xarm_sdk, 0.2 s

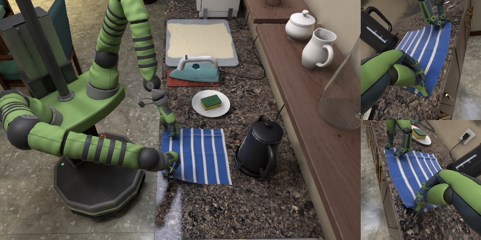R 693 51 41, 0 -5 -100, 1 100 -5, 0, tips 14 36 146, 23 47 143, 6 50 143. L 520 215 17, -2 0 -100, -100 1 2, 25, tips 14 -20 146, 23 -61 143, 6 -61 143. Camera 1096 -303 991, -45 47 -76, 72 70 1
right.set_servo_cartesian([693.3, 51.2, 41.2, -177.0, 0.2, 179.6])
right.set_gripper_position(0)
right.move_thumb(14.4, 35.6, 146.0)
right.move_index(23.2, 47.4, 143.2)
right.move_middle(6.1, 49.6, 142.9)
left.set_servo_cartesian([520.1, 214.5, 16.9, 178.8, -0.1, -90.4])
left.set_gripper_position(181)
left.move_thumb(14.2, -20.5, 146.5)
left.move_index(23.3, -60.6, 143.1)
left.move_middle(6.0, -60.7, 143.3)

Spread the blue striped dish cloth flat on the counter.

right.set_servo_cartesian([693.6, 51.1, 41.2, -177.0, 0.2, 179.6])
right.move_thumb(16.3, 50.3, 144.6)
right.move_index(20.9, 40.8, 140.5)
right.move_middle(5.9, 46.5, 141.4)
left.set_servo_cartesian([522.0, 214.6, 13.1, 179.0, -0.1, -90.3])
left.set_gripper_position(128)
left.move_thumb(15.2, -28.5, 146.5)
left.move_index(22.3, -57.6, 142.1)
left.move_middle(6.0, -58.7, 142.3)
